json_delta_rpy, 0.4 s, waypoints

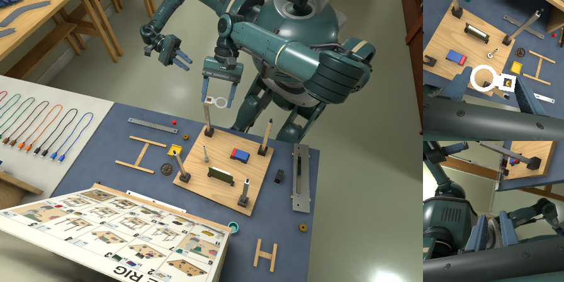R 298 -264 195, -16 95 -26, 53 -14 -84, 21. L 381 1 264, 49 19 -85, 58 -80 16, 70. Base. Camera 682 362 805, -30 -42 -86, -74 67 -6

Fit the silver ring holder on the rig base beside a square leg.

{"right": {"position": {"x": 0.0, "y": -0.1, "z": 0.0}, "rotation": {"roll": 0.1, "pitch": 0.0, "yaw": 0.0}}, "left": {"position": {"x": -7.2, "y": -30.9, "z": -0.3}, "rotation": {"roll": 10.3, "pitch": 0.3, "yaw": -11.5}, "grip": 0.54}, "base": {"forward": 0.1, "left": 0.0, "turn_left": 0.0}}
